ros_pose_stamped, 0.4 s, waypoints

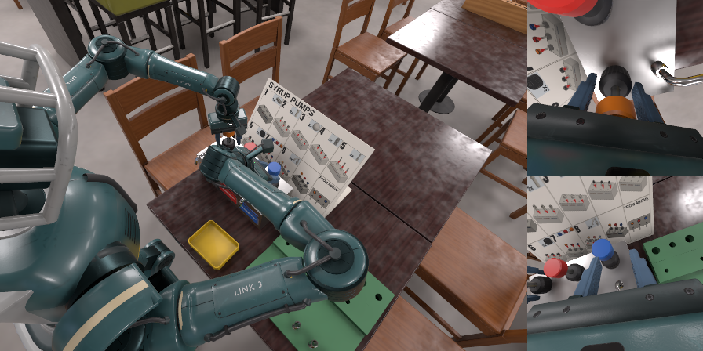R 473 -119 242, 69 -12 -71, -17 -98 0, 44. L 520 98 144, 0 0 -100, -88 48 0, 55. Base. Camera 122 -376 850, 45 35 -82, 69 -72 7
right_pose: {position: {x: 0.4734, y: -0.1188, z: 0.2415}, orientation: {x: 0.921, y: -0.080, z: 0.379, w: 0.034}}
right_gripper: {position: 0.0436}
left_pose: {position: {x: 0.5203, y: 0.0982, z: 0.1438}, orientation: {x: -0.508, y: 0.861, z: 0.000, w: 0.000}}
left_gripper: {position: 0.0545}
base: {forward: 0.0000, left: 0.0000, turn_left: 0.000}

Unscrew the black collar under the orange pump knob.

right_pose: {position: {x: 0.4730, y: -0.1192, z: 0.2421}, orientation: {x: 0.921, y: -0.080, z: 0.379, w: 0.034}}
left_pose: {position: {x: 0.5198, y: 0.0980, z: 0.1431}, orientation: {x: -0.081, y: 0.997, z: 0.001, w: 0.000}}
base: {forward: -0.0001, left: 0.0002, turn_left: 0.000}
